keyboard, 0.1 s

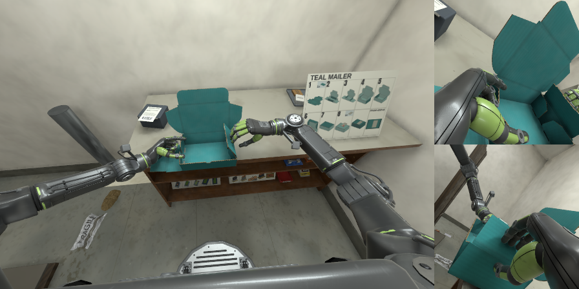R 83 440 398, -70 71 -6, -71 -70 -7, 36, tips 15 21 124, 21 71 125, 5 74 125, -12 73 122, -28 75 109. L -144 466 392, 98 17 8, 8 1 -100, 55, tips 20 1 125, 17 -94 126, 6 -44 73, -10 -40 65, -21 -40 58. Base. Head -4 49. Camera 1351, 0 75 66, 100 0 0

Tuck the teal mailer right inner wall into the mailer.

R> a1 f1 s1 z2 middle -1 -2 0 L> z2
